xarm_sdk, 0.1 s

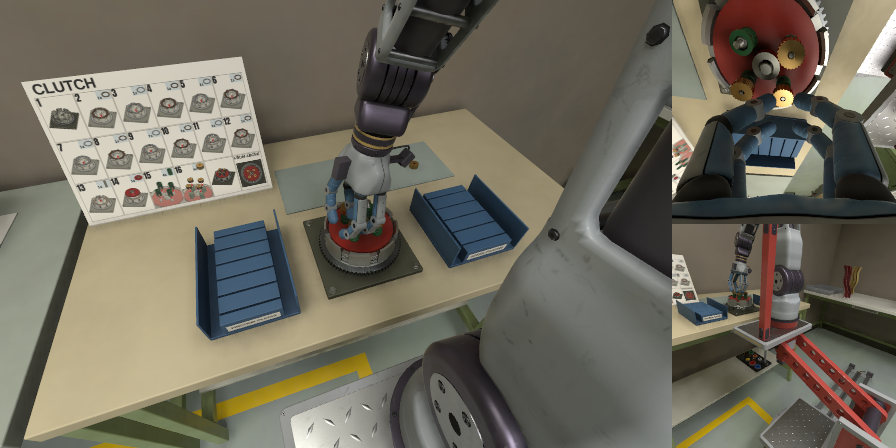R 603 33 985, -3 21 -98, -98 -17 0, 18, tips 19 -16 145, 18 19 146, -18 18 146, -18 -18 146. Base. Head -19 49. Camera 287 165 1374, 62 -21 -76, -32 -95 0
arm.set_servo_cartesian([603.4, 33.5, 984.8, -179.8, 12.4, -79.9])
arm.set_gripper_position(123)
arm.move_thumb(18.7, -15.6, 145.1)
arm.move_index(18.4, 18.6, 146.0)
arm.move_middle(-18.4, 18.0, 146.3)
arm.move_ring(-18.4, -18.0, 146.0)
base.move(0.0, 0.0, 0.0)
head.move(-18.9, 49.1)

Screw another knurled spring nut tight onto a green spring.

arm.set_servo_cartesian([595.8, 30.6, 985.0, -180.2, 12.8, -49.8])
arm.set_gripper_position(210)
arm.move_thumb(18.7, -25.3, 147.2)
arm.move_index(18.4, 22.2, 146.6)
arm.move_middle(-18.4, 20.3, 146.7)
arm.move_ring(-18.4, -20.4, 146.4)
